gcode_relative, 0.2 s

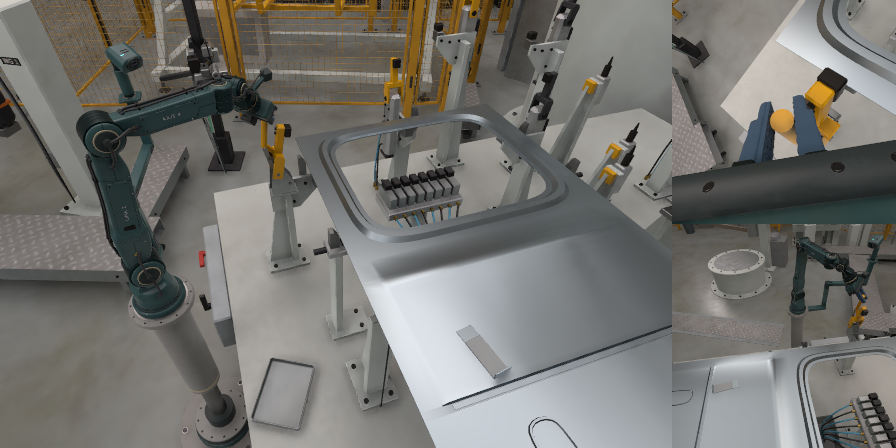R 395 278 657, 36 58 -73, 75 -64 -14, 19. Camera 278 -788 1237, 21 69 -69, 95 -30 -1

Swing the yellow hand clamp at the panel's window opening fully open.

G91 G1 X-28.2 Y-1.1 Z-6.4 A-4.6 B-5.4 C0.6 S16.2
